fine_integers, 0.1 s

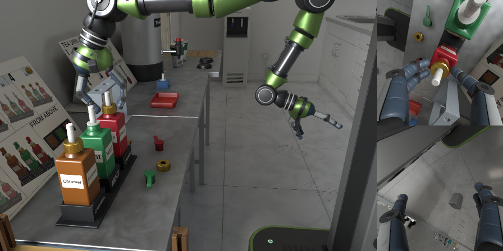R 17 -206 734, -65 -15 -75, 69 -52 -50, 126, tips 0 -75 146, 12 74 147, -12 74 147. L 640 176 954, -17 -5 -98, 94 30 -18, 39, tips 0 29 145, 12 -28 147, -12 -28 147. Base. Camera 348 871 1217, 12 -91 -41, -99 -12 -2
1690,-20553,73417,-23580,-14082,9972,12610,0,-7486,14558,1152,7370,14671,-1151,7369,14671,64039,17578,95433,-17786,-24491,2196,3946,0,2867,14514,1152,-2801,14684,-1151,-2776,14670,0,0,0

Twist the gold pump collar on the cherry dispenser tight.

1701,-20562,73415,-23586,-14082,9976,12610,0,-7483,14560,1152,7360,14675,-1151,7360,14675,64018,17731,95351,-9737,-29126,2625,3976,0,2880,14509,1151,-2813,14678,-1151,-2801,14668,-3,3,3
